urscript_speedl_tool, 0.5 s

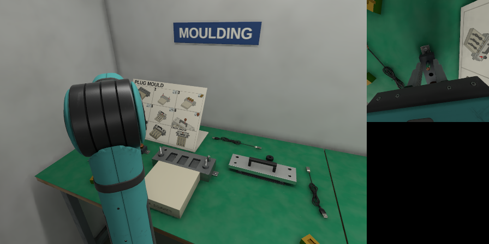R -292 538 814, 0 100 1, 40 0 92, 28. Base. Camera 1382, -2 48 88, 100 3 0

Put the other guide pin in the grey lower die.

speedl(in_tool([-0.001, 0.000, 0.000, 0.00, 0.00, 0.00]), a=5)
rq_move(243)
set_base([0.000, 0.000, 0.000])
